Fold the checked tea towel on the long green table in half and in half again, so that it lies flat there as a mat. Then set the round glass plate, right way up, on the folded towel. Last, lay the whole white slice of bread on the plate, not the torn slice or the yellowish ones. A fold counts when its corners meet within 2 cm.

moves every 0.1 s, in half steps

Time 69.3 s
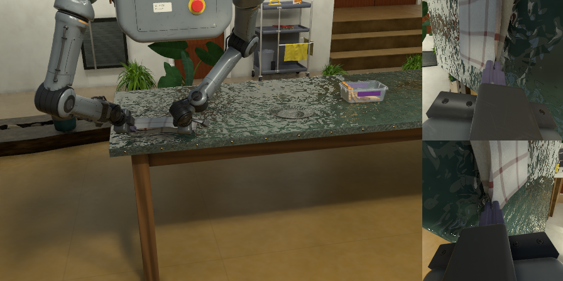C522 R475662671507564576507424564003e532569664 L416662677522563574494577436009e385589556

hold
hold
hold
R499494490 L499496490
R497480472 L499480473
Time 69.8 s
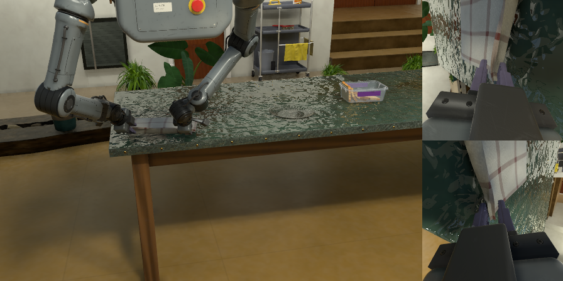C522 R475661671508564576507423564022e532569665 L416661677522563574494577436023e385588556

R496464467493500501500 L497462469492500500500
R499452482482500501500 L497452483482500501500
R501446507476498501530 L503446503473500501530
R500448523470494501500 L508444511470496501500e496506530
R497460528473488498500 L506456506473488498500
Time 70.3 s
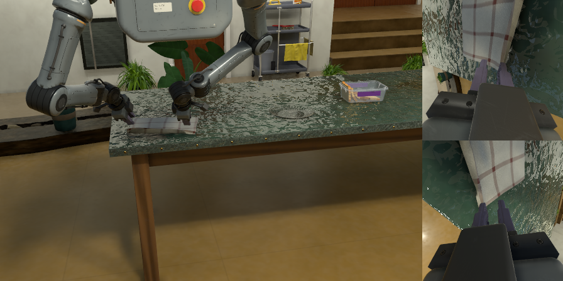C522 R474648669505577563506436577022e548568663 L416648673521576562494564424023e381587555

R500478534482476493500 L504478499479476493500
R494488540486468491500 L503490497484468490500
R493492544489466491500 L503494497487466490500
R493496544489466491500 L504496496486466491500
R493496547489466491500 L506496494486466491500
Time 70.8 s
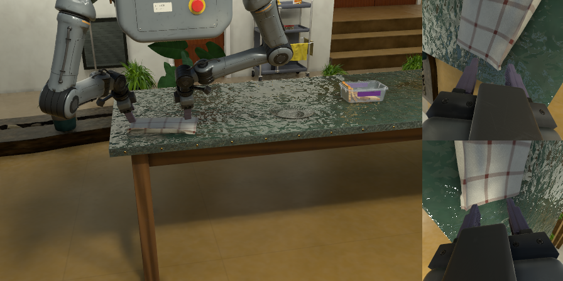C522 R473644679496586551479449583052e563576647 L417644672511584554522551417053e389590556

R493494547489466491500 L506494494487466490500
R493494547487466490500 L507496493487466490500
R493496544487466490500 L506496494487468490500
R490498541489468491500 L507496496487468490500
R487498541489468491500 L508498497486466491500
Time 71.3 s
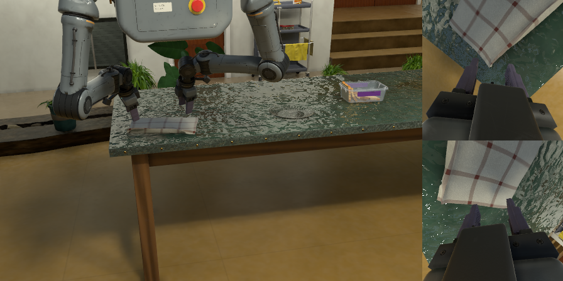C522 R471644691489592538448462577052e556586632 L419643671504589545552537423053e398592557

R483498540487466490500e421524491 L516498499487466493500
R479500535487466490500e417516504 L523500500489466491500
R476502532487468490500e421502522 L530502504487466490500
R476502532487468490500e426490537 L538504507487466490500
R473502532487466490500 L541506510486468491500
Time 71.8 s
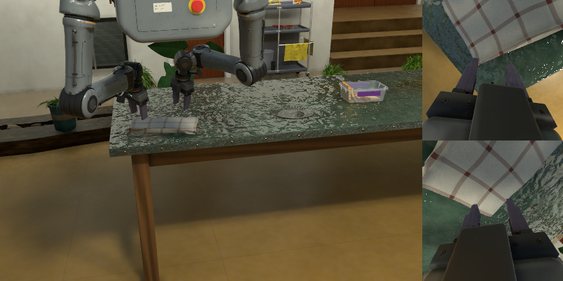C522 R466644701488597522423477560052e535589635 L426643671499594535578523441053e399594566

R469504528487466490500 L540508509486468491500
R467504527487468490500 L541506510487466490500
R467504527487468490500 L541506510487466490500
R466504528487466490500 L542506509487468490500
R465504527487466490500 L541506507487468490500
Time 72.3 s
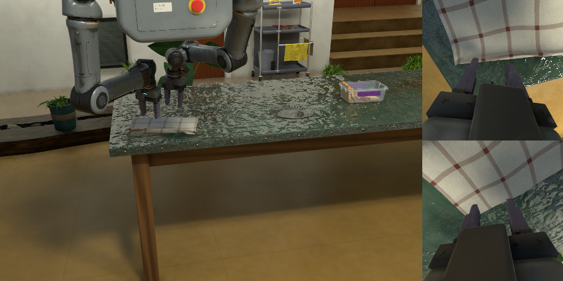C522 R457646709493600507406491533052e518579651 L437645674499598522594509467053e405595578

R466506525487468490500 L541506507487468490500
R473504524489472491500 L534504509489472491500
R482502518492478494500 L528504506490478493500
R489502511496486496500 L517502503494486497500
R494502503 L507500499499494499500
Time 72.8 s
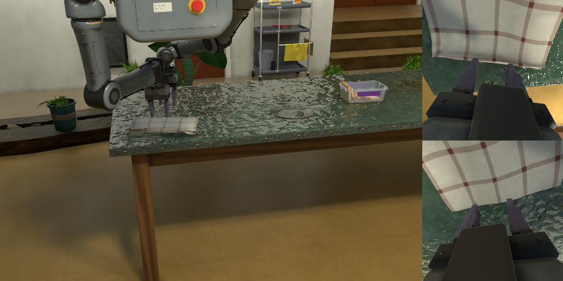C522 R450647714500600497401500510052e506565663 L446646676501599513599500489053e413594585

hold
L500500500
hold
hold
R494520494500498500500 L497520503500498500500
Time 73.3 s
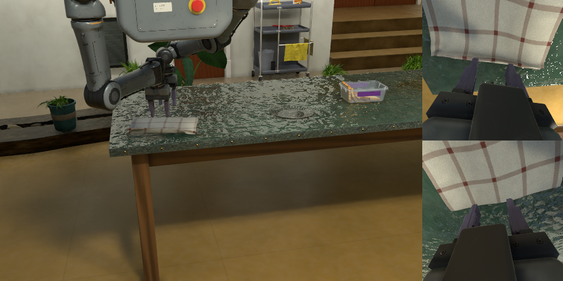C522 R450647714500600497401500510052e506564663 L446646676501599513600500490053e413594585

R487542487499494501500 L494542506499494501500
R485554484499494501500 L494556506499494501500
R484558490500494500500 L494558508500494500500
R489552494 L497552506
R496542499 L499542501
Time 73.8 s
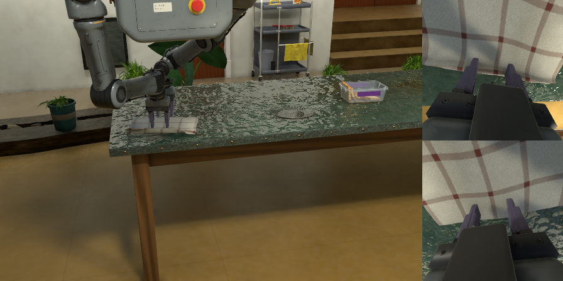C522 R446660711500600496400500505052e499562662 L445660677500599512600500495053e418594586

R501530501501500501500 L500532500
R500520500 L501520499
R499512501 L501510499
R499504501
hold
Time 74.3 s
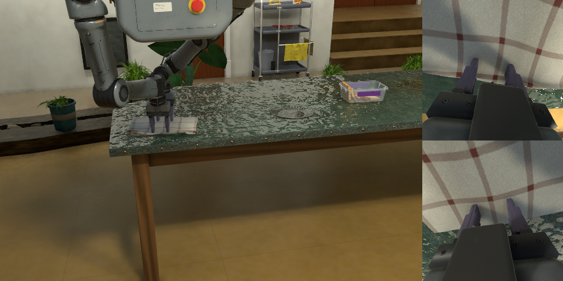C522 R446665712499600496400500505052e495560662 L445665677501599512600500495053e420594586

hold
R503504497500500500494e506510497 L500506497500500500493
R503504500500500500490e507512496 L499504496500500500490
R503504497500500500490 L500504497500500500490
R501504496500500500490 L499504499500500500490
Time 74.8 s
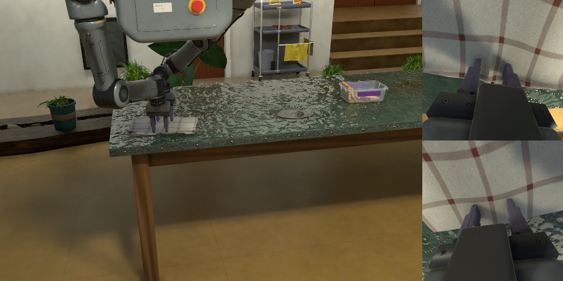C522 R446665712500600497400500505048e497562661 L445665677501599513600500495043e420594586

R503504497500500500490 L499504499500500500490
R503504497499500501490 L499506496500500500490
R503504497499500501490 L500504497500500500490
R503504497499500499490 L499504499
R503504497499500499490 L499506496499500501490
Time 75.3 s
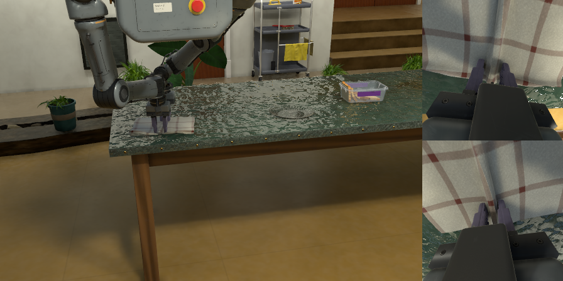C522 R446665712500600497400500505022e496562661 L445665678501599513600500495033e420594586

R501504499500500500490 L499506496499500501490
R503504497500500500491 L500504497500500500490
R503504494500500500494 L500504497500500500490
R503504494500500500495 L499504496500500500490
R503504497 L499504496500500500490
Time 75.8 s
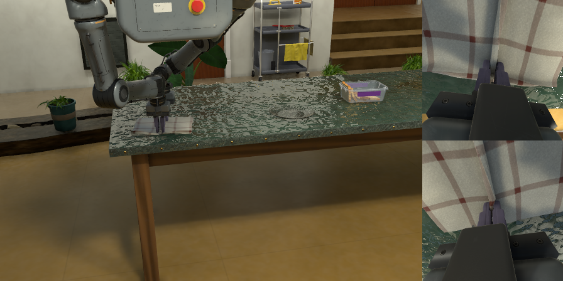C522 R446665712499600497400499505007e497562661 L445664678501599513600500495013e420594586

R503500497 L499500496500500500494
R503494494 L500496497499500501494
L501494499499500501494
hold
L499498501
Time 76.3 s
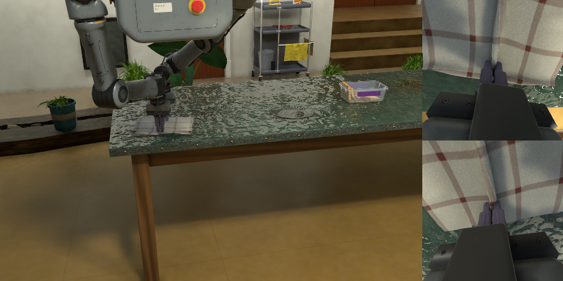C522 R447664711500600497400500505007e498563661 L445664677500599512600501495008e419594586

hold
hold
hold
R501500501500500500510
R500500503
hold
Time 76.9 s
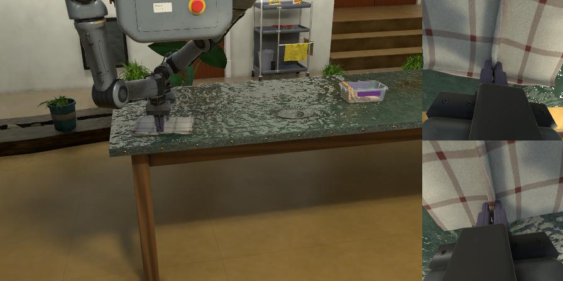C522 R446664712499600497400500505017e498563661 L445664677500599512600501495008e419594586

R499498499500500500495
R501500499500500500492
R501502501500500500483
R500500500
hold
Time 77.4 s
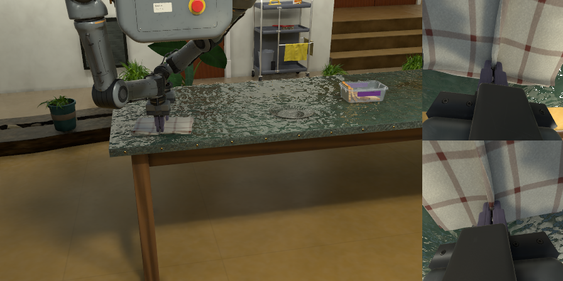C522 R446664712499600497400499505008e498563661 L445664677500599512600501495008e419594586

hold
hold
hold
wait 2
R500500500500502500505
hold
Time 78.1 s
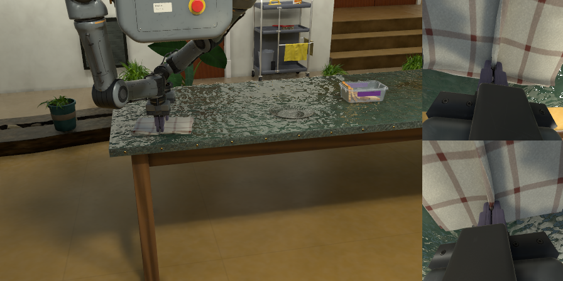C522 R446664711499600497400500506006e498563661 L445664677500599512600501495008e419594586

hold
R500500500500498500495
hold
hold
hold
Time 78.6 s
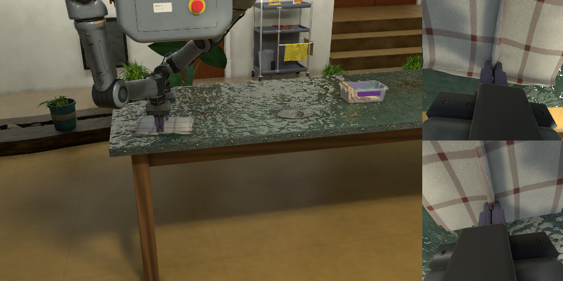C522 R446664711499600497400500505006e498563661 L445664677500599512600501495008e419594586

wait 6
R500500500500500500511
hold
hold
R500500500500500500495
hold
hold
hold
